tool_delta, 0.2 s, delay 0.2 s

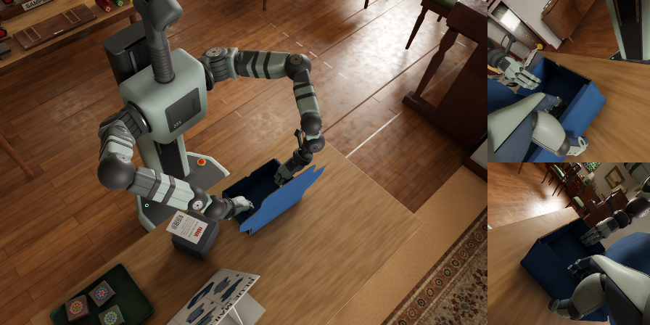R -8 1187 561, -1 100 -1, 80 2 60, 45, tips 13 11 104, 18 68 106, 3 68 105, -10 68 102. L 169 1193 708, 10 99 11, 85 -14 51, 44, tips 13 -10 104, 18 -68 105, 4 -67 105, -11 -68 102. Base. Camera 2017, 1 84 54, 100 -1 0

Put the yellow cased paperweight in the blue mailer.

R500500497500500500499t500500500i500500500m500501500r500500500 L500500496503500500499t500501500i500500500m500500500r500499500 B500500500
